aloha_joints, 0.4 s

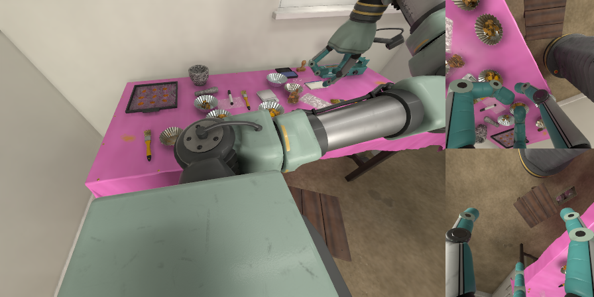R joints 113 8 -97 75 -105 114 118, 522 3 257, 0 0 -100, 0 100 0, 142, tips 0 -82 147, 71 41 147, -71 41 147. L joints 101 -6 67 92 15 150 118, 430 456 292, 0 0 -100, 0 -100 0, 9, tips 0 -2 146, 16 -9 111, -16 -9 110. Torso joints 255. Camera 39 75 533, 10 60 -79, 99 -17 0
[1.768, -0.113, 1.165, 1.601, 0.262, 2.625, 2.052, 0.07, 0.000, -0.002, 0.146, 0.016, -0.009, 0.111, -0.016, -0.009, 0.110, 1.973, 0.142, -1.686, 1.305, -1.831, 1.986, 2.066, 1.00, 0.000, -0.082, 0.147, 0.071, 0.041, 0.147, -0.071, 0.041, 0.147, 0.255]

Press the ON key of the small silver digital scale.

[1.769, -0.062, 1.186, 1.579, 0.345, 2.554, 2.023, 0.07, 0.000, 0.000, 0.147, 0.017, -0.010, 0.109, -0.017, -0.009, 0.108, 1.974, 0.142, -1.687, 1.304, -1.830, 1.987, 2.065, 1.00, 0.000, -0.082, 0.147, 0.071, 0.041, 0.147, -0.071, 0.041, 0.147, 0.255]
